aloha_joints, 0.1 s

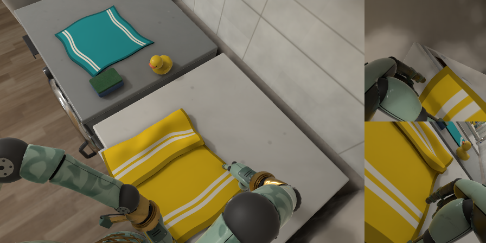R joints 133 27 -39 95 -112 55 38, 372 -359 31, 5 -5 -100, 72 70 0, 52, tips 13 -5 105, 13 83 105, 5 37 63. L joints 114 -23 63 92 -35 -20 -62, 202 -195 30, 16 -16 -97, 69 72 0, 51, tips 13 4 105, 13 -82 106, 5 -37 62. Torso joints 657. Camera 191 -200 710, 44 2 -90, 15 -99 6
[1.981, -0.395, 1.101, 1.601, -0.603, -0.353, -1.090, 0.63, 0.013, 0.004, 0.105, 0.013, -0.082, 0.106, 0.005, -0.037, 0.062, 2.328, 0.465, -0.684, 1.658, -1.947, 0.963, 0.657, 0.65, 0.013, -0.005, 0.105, 0.013, 0.083, 0.105, 0.005, 0.037, 0.063, 0.657]

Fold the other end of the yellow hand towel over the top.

[1.946, -0.417, 1.065, 1.592, -0.616, -0.319, -1.097, 0.63, 0.013, 0.005, 0.104, 0.013, -0.084, 0.105, 0.005, -0.037, 0.062, 2.281, 0.486, -0.646, 1.646, -1.919, 0.937, 0.626, 0.65, 0.013, -0.005, 0.104, 0.013, 0.083, 0.105, 0.005, 0.037, 0.063, 0.657]
